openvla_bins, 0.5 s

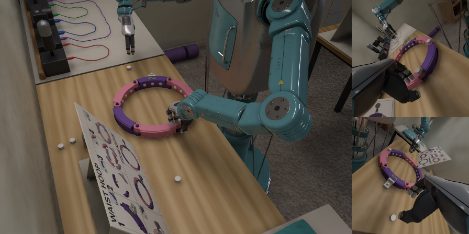R -195 -306 1405, 0 71 71, 10 70 -70, 53, tips 15 13 125, 21 80 125, 4 81 126. L 11 31 1128, -3 71 71, 52 61 -59, 34, tips 15 -23 124, 21 -71 125, 4 -72 126. Base. Camera 897, 0 -71 -70

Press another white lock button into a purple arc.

128 128 128 128 128 128 139 128 128 128 128 128 128 128 128 128 126 182 77 128 105 101 90 128 128 128 128 128 128 128 128 128 128 128 128
